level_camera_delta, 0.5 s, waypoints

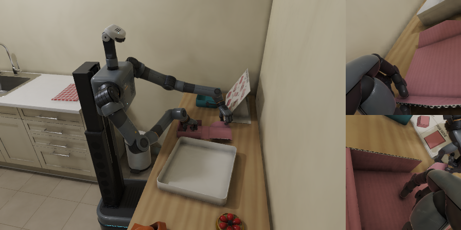R 94 985 1366, -1 100 1, 80 0 60, 44, tips 17 5 120, 27 87 121, 6 44 75, -13 40 66. L 351 980 1436, 11 98 -18, -49 21 85, 5, tips 17 -26 108, 24 -51 109, 6 -44 75, -13 -40 67. Base. Camera 1851, -1 53 85, 100 3 0

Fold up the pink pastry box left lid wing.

R500516498500500500503t501500501i501505500m500499500r500500500 L502502500500500500495t502480491i499518486m500500495r500500495 B500500500
